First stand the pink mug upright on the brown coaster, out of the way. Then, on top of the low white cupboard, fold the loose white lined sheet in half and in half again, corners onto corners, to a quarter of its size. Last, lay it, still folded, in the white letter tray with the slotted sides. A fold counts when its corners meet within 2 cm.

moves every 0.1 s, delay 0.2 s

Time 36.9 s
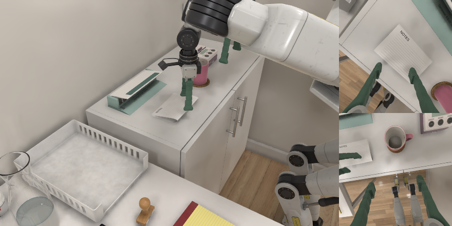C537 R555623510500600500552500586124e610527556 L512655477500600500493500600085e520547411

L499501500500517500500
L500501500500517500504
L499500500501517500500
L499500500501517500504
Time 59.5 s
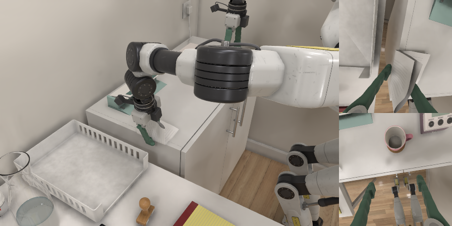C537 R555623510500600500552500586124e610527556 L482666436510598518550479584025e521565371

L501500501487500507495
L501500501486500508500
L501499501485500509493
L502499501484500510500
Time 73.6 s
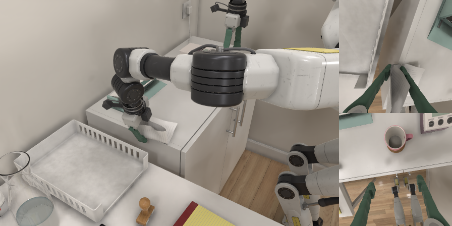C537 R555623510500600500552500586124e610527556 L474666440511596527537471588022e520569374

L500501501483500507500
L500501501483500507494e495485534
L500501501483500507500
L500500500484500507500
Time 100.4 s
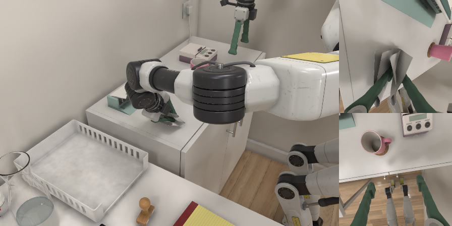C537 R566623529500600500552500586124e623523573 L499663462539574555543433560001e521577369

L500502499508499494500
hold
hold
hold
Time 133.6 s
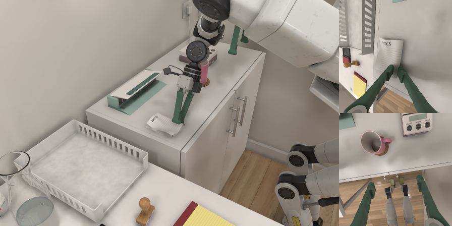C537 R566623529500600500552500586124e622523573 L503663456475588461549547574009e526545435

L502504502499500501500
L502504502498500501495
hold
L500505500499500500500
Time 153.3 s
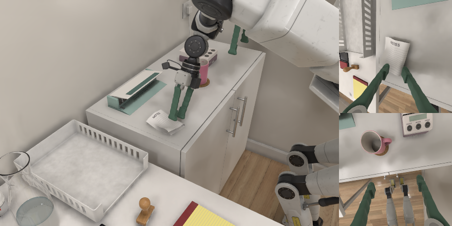C537 R566623529500600500552500586124e622523573 L502658455475592469555540573038e524541424

L500508503505502496494
L500508502506501495500e492511479
L500507501506500495489e491514476
L500505500505500496500
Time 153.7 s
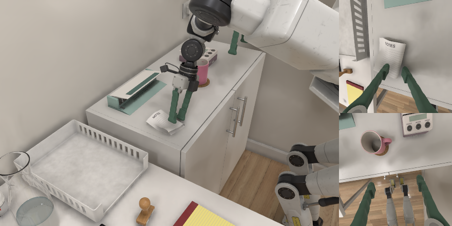C537 R566623529500600500552500586124e622523573 L502662457480595476560531574038e522543419

L501504500505500496484
L502503501505500496500
L502503502504500496492e496508485
L501502501503500498500
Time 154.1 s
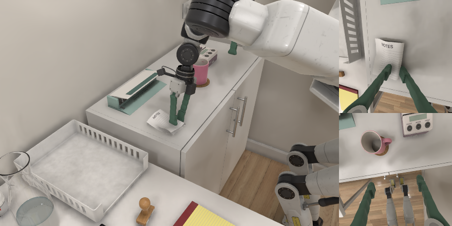C537 R566623529500600500552500586124e622523573 L502664457487598485562520576022e520548409

L501502501502500499493
L502501502
L502501502499500500496
L501501502498500502500
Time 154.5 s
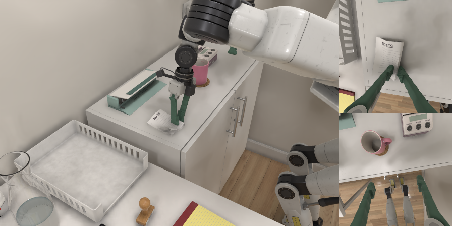C537 R566623529500600500552500586124e622523573 L503665458489599488562516577011e519550406

L501501502497500503500
L501501501496500503500
L501501502495500504500
L501500501495500504500
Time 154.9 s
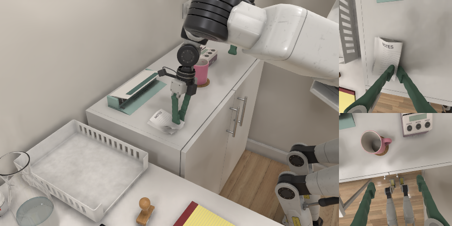C537 R566623529500600500552500586124e622523573 L503665459487598484562521576007e519550410

L501500501496500504500
L501500501497500502500
L500500500
L500500500500500500500
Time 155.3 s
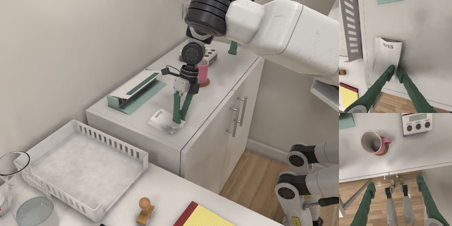C537 R566623529500600500552500586124e622523573 L504665459481596478560529574006e520549417

hold
hold
L500497500499500501500
L499492500497500502500
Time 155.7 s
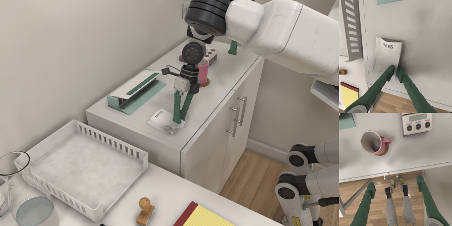C537 R566623529500600500552500586124e622523573 L504665459481596477560529574006e520549418

L499482499497500502500
L498473497497500503500
L497467496497500503495
L497464496496500502500
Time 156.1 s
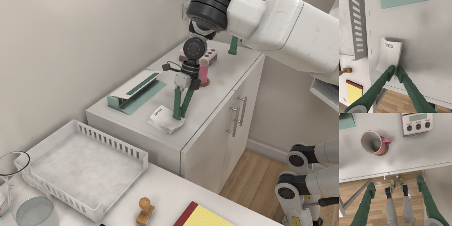C537 R566623529500600500552500586124e622523573 L503659459479594474559533573006e521547420

L497463496496500502500e514473503
L497466496497500503500e519468506
L498478497498500502500e514478505
L500492499
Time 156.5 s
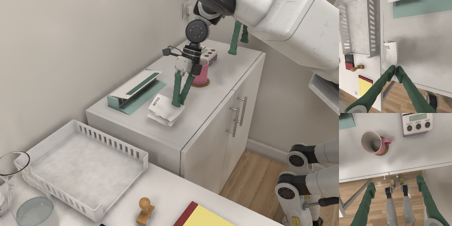C537 R566623529500600500552500586124e622523573 L502644457475592470558539571002e526537420

hold
hold
hold
hold
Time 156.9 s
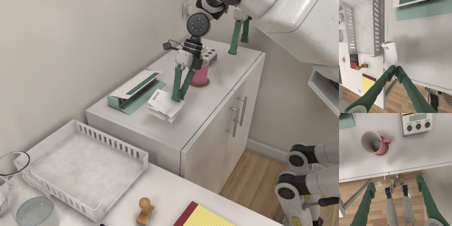C537 R566623529500600500552500586124e622523573 L502640457474591469558541571002e529531421

L484500483500499500500
L467500465501498499500
L460501457502498498500e493504459
L460501457502498499500e495505464
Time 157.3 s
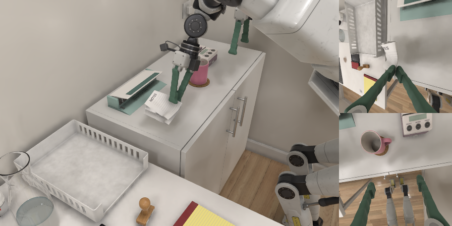C537 R567623530500600500552500586124e622523573 L498640452475591468557541571002e529532418

L462499459501498500500e497505467
L462499460501498500500e497508469
L461500460501498500500e494516467
L461500458501498500500
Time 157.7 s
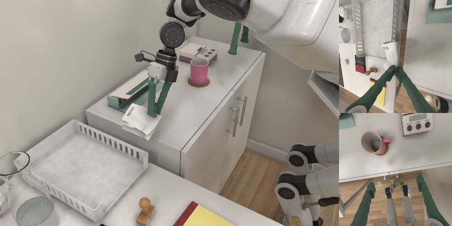C537 R566623529500600500552500586124e622523573 L481640433478593470556537574002e526534402

L462501458501498500500
L463501461e496514483
L467506466500498501500e494519486
L472514472501498500500e493521490
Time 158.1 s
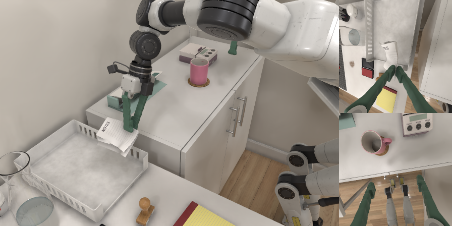C537 R566623529500600500552500586124e622523573 L464641415480594472554534577002e524540389

L479526480e492524494
L486534488e492527494
L493541495500500501500e492526498
L497544500501500500500e492527501
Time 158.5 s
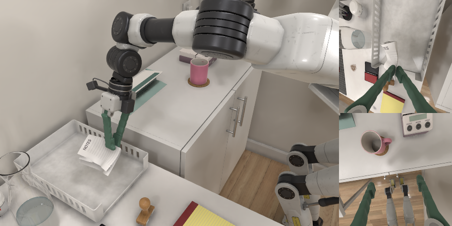C537 R566623529500600500552500586124e622523573 L453649404482594472553533578002e521549385

L501539504500500501500e493527501
L502530505499500502500
L504524506498501502500
L505521508498501502500
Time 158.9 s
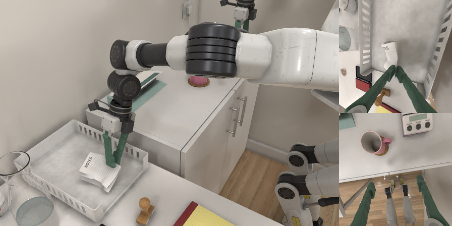C537 R566623529500600500552500586124e622523573 L452666404481594472552534578002e518561385

L505522508498500502500
L504521507498500502500
L503513504
hold
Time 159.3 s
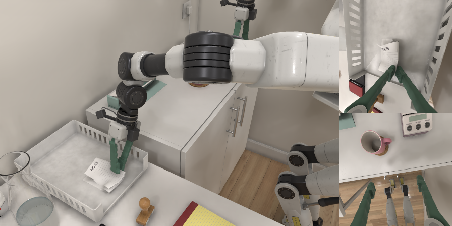C537 R566623529500600500552500586124e623523573 L454676407478592469552538577002e516567388

L501501500
hold
L500501500500500499510
L499500499503500498507
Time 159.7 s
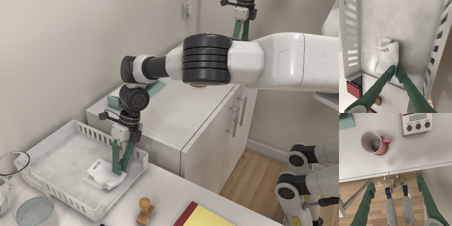C537 R566623529500600500552500586124e623523573 L455677408477592468551539576003e516568389

L498499497506500496515
L498499496507500495500
L498497496506500496521
L498494497504500497500
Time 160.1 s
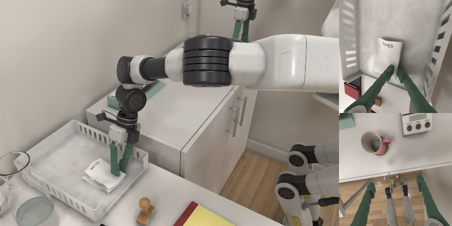C537 R566623529500600500552500586124e623523573 L454677407482595474553532578010e516568386

L497490497502500498521
L497485497501500499500
L498480496501499500504
L499479494501500499500
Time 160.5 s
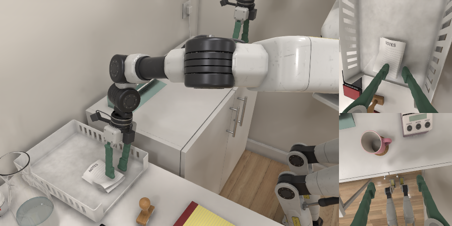C537 R566623529500600500552500586124e623523573 L453674405485596478554527580041e517568384

L501480492501500499500
L502481489501500499500
L503484489502500499500
L503491493
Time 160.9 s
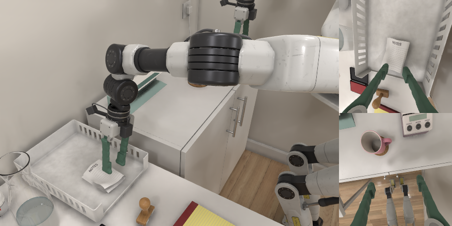C537 R566623529500600500552500586124e622523573 L453665402485597479554525580043e518563381

L501497497500500499500
hold
hold
R500500500 L507485497500500500526
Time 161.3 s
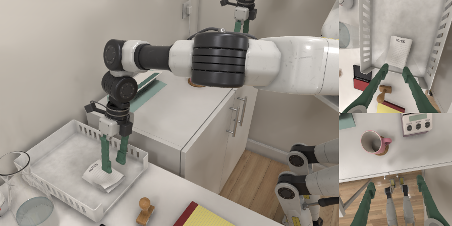C537 R566623529500600500552500586124e623523573 L454662400486597481554523581043e520561377

L514470494500500500540e510481484
L521470492500500501540
L527480491499500501540
L533490489498499500540
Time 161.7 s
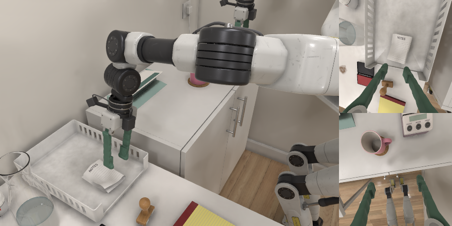C537 R566623529500600500552500586124e622523573 L458654398486597481555524580052e522558373

L536495488498499500540e514496474
L539498487498500500537e515493476
L537498488498500500500e515490480
L523499493e509493489
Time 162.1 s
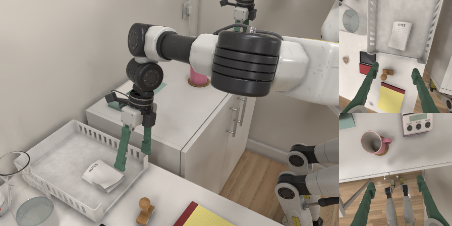C537 R566623529500600500552500586124e622523573 L475649393484596478554527580115e530554358

L508500498
hold
hold
hold
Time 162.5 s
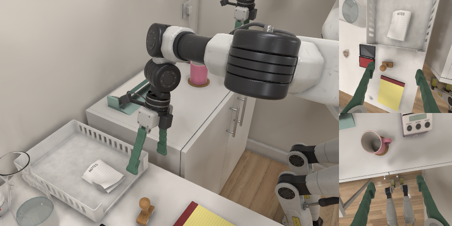C537 R566623529500600500552500586124e622523573 L481649392484596478554528580123e533552355

hold
L500500500
hold
hold
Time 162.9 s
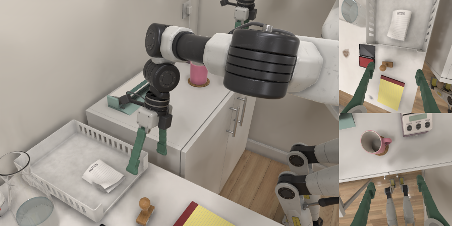C537 R566623529500600500552500586124e622523573 L481649392484596477554527580123e533552356

hold
hold
hold
hold
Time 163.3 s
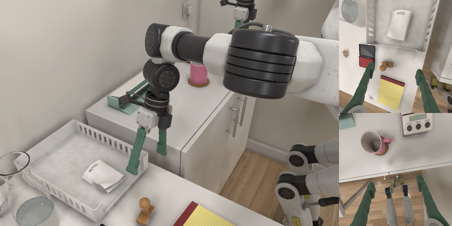C537 R566623529500600500552500586124e622523573 L481649392484596477554527580123e533552356

hold
hold
hold
hold
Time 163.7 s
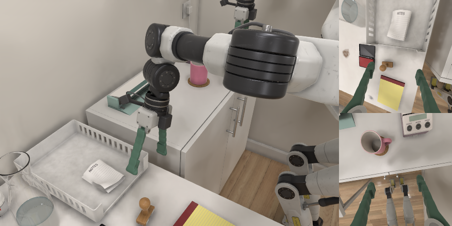C537 R566623529500600500552500586124e622523573 L481649392484596477554527580123e533552356

done
